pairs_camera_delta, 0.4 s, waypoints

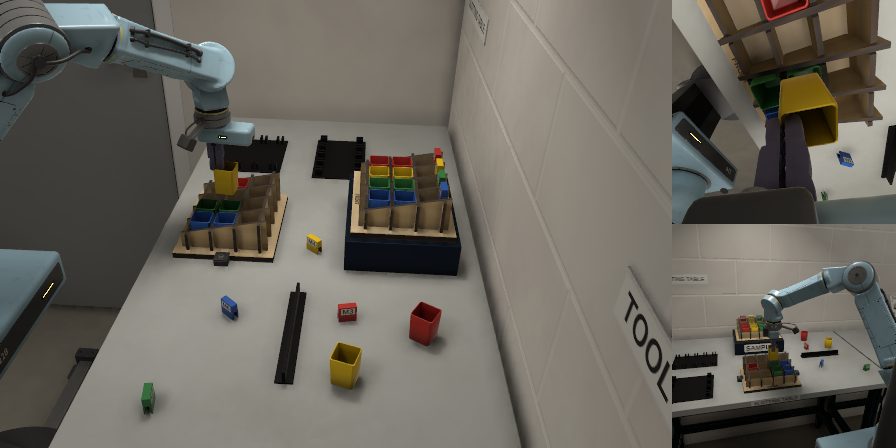R -238 -120 1216, -3 84 54, 99 10 -11, 2. Base. Camera 731, 2 -83 -55

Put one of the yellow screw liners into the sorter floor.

position x=+6 y=-3 z=+41 rotation rx=+0.2 ry=-4.3 rz=-2.9 grip=-2 | base forward=+0 left=+0 turn_left=+0.0
